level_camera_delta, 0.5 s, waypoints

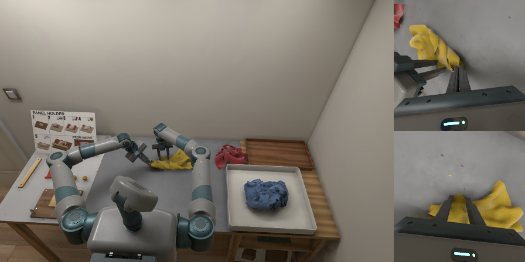R -199 1335 1093, 1 100 0, 99 -1 13, 43. L -286 1290 1016, 41 90 12, -60 36 -72, 3. Base. Camera 1349, 1 70 71, 100 -2 0

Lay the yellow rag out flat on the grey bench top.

R493487499500473501497 L500500500500500500502 B500500500
